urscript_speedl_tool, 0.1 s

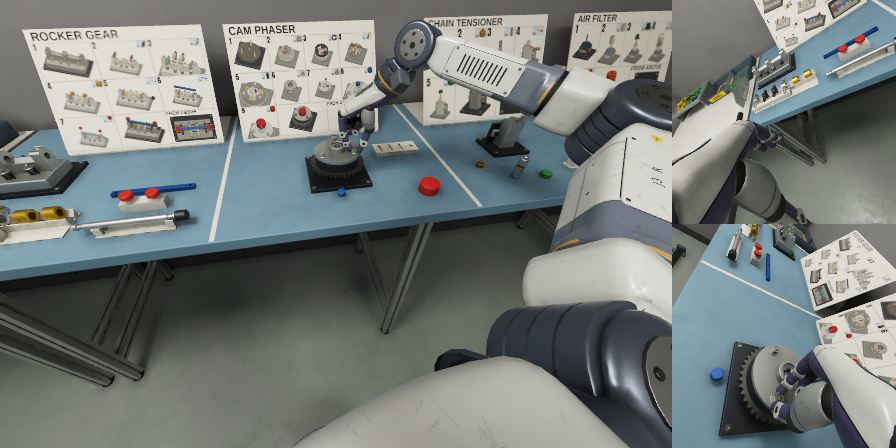R 43 302 544, 1 100 0, -96 1 27, 1, tips 14 35 124, 16 58 126, 6 44 69, -10 40 61, -21 40 56. L -522 220 17, 0 100 0, 51 0 -86, 96, tips 15 12 123, 21 -106 124, 4 -106 125, -13 -107 122, -28 -104 102. Base. Head -31 46. Camera 384, 0 72 70, 100 0 0

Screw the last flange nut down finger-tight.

speedl(in_tool([0.002, 0.006, 0.001, 0.02, 0.03, 1.70]), a=5) # right
rq_move(254) # right
set_thumb([0.000, 0.000, 0.000]) # right
set_index([0.000, 0.000, 0.000]) # right
set_middle([0.000, 0.000, 0.000]) # right
set_ring([0.000, 0.000, 0.000]) # right
set_little([-0.002, 0.000, -0.009]) # right
speedl(in_tool([0.000, 0.000, 0.000, 0.00, 0.00, 0.00]), a=5) # left
rq_move(0) # left
set_thumb([0.000, 0.000, 0.000]) # left
set_index([0.000, 0.000, 0.000]) # left
set_middle([0.000, 0.000, 0.000]) # left
set_ring([0.000, 0.000, 0.000]) # left
set_little([0.000, 0.000, 0.000]) # left
set_base([0.000, 0.000, 0.00])
set_head([0.00, 0.00])
